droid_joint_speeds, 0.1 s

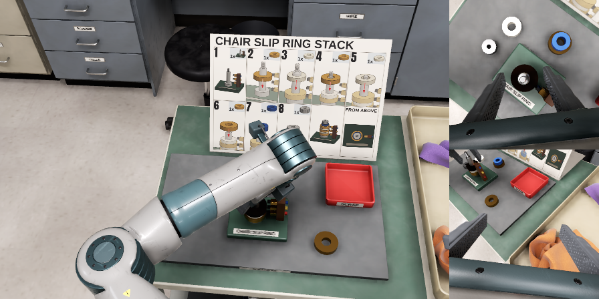R joints 59 23 -43 113 -115 82 25, 637 28 191, 34 66 -67, 75 -62 -23, 128. L joints 80 57 -76 102 -115 100 98, 646 446 101, 19 29 -94, 84 -54 0, 67. Torso joints 689. Camera 72 284 1013, 58 23 -78, 31 -95 -5

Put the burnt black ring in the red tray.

[0.00, 0.00, 0.00, 0.00, 0.00, 0.00, 0.00, 0.00, -0.05, -0.01, -0.01, -0.01, -0.03, -0.04, 0.01, 0.48, 0.000]
